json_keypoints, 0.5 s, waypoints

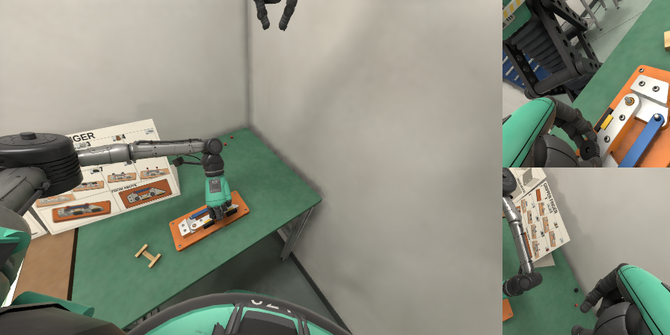R 498 41 532, 0 0 -100, 26 97 0, 8, tips 15 31 125, 15 63 125, 6 43 74, -10 40 66, -21 39 59. L 354 180 52, 0 -1 -100, 94 34 0, 17, tips 16 -31 124, 24 -63 125, 5 -63 125, -10 -43 56, -22 -42 51. Base. Camera 93 13 569, 68 12 -73, 17 -99 -1
{"right": {"points": [498.5, 40.9, 652.0, 494.8, 27.6, 532.0, 501.9, 54.2, 532.0], "thumb": [14.8, 30.8, 124.5], "index": [15.3, 63.2, 125.5], "middle": [6.5, 43.5, 74.1], "ring": [-10.1, 40.4, 66.1], "little": [-21.4, 38.8, 59.3]}, "left": {"points": [354.2, 180.9, 172.1, 371.8, 186.4, 52.1, 337.1, 173.9, 52.1], "thumb": [16.3, -31.1, 124.3], "index": [23.7, -63.1, 125.5], "middle": [4.8, -62.8, 125.0], "ring": [-10.5, -43.2, 55.8], "little": [-21.7, -41.5, 50.8]}, "base": [0.0, 0.0, 0.000]}

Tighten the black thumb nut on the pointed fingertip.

{"right": {"points": [498.1, 41.9, 652.1, 494.6, 28.8, 532.1, 501.6, 55.0, 532.1], "thumb": [14.6, 30.8, 124.5], "index": [15.3, 63.1, 125.4], "middle": [6.4, 43.4, 74.1], "ring": [-10.2, 40.6, 65.4], "little": [-21.2, 38.8, 59.3]}, "left": {"points": [355.0, 179.1, 170.7, 365.9, 184.0, 50.7, 344.0, 174.0, 50.7], "thumb": [16.0, -30.0, 124.3], "index": [23.2, -64.0, 125.5], "middle": [5.0, -64.0, 125.1], "ring": [-10.7, -43.5, 55.5], "little": [-21.1, -41.0, 51.4]}, "base": [-0.1, -0.2, 0.000]}
